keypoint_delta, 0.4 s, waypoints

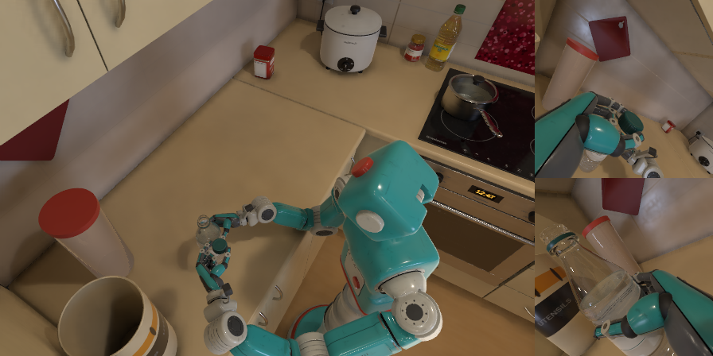R -146 792 420, -47 0 -88, -88 0 47, 58, tips 9 -4 82, 13 64 83, 2 64 83, -9 65 81, -19 69 67. L -98 644 316, 35 0 94, 94 0 -35, 17, tips 9 -13 82, 10 -50 83, 4 -29 43, -6 -28 38, -15 -27 35. Camera 933, 0 79 61, 100 0 0

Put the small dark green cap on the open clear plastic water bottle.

R529501425510500502531500478t505554486i500472498m502479496r500491501l500500500 L501500499485499506512499495t500492499i501508499m500500499r500500499l501500500
